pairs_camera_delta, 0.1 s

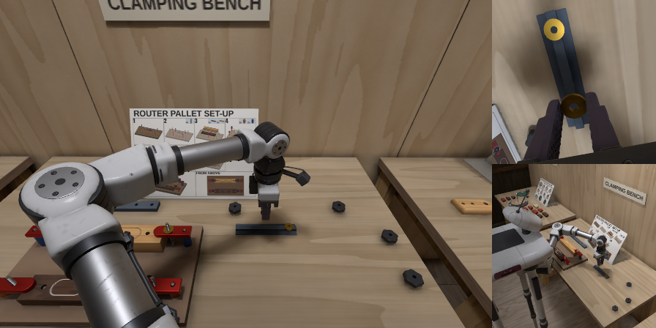R 53 128 645, 0 80 60, 0 60 -80, 25. Base. Head 0 37. Camera 580, 0 -80 -60

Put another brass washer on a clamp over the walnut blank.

position x=-19 y=-4 z=-11 grip=-25 | head pan=-0.1 tilt=+0.0
